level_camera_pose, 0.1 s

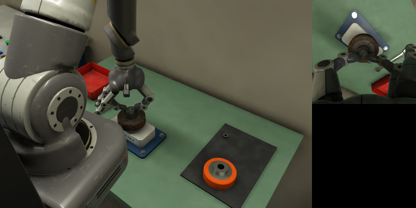R -103 604 709, 0 100 0, -100 0 -3, 23, tips 0 -26 158, 30 113 166, 0 20 160, -30 114 165. Base. Camera 727, -1 63 77, 100 2 0
R474651427500600500400500497023t500500500i500500500m500500500r500500500 B500500500

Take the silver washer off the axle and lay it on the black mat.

R474648427500600500400500497008t500508497i500492505m500488495r500492505
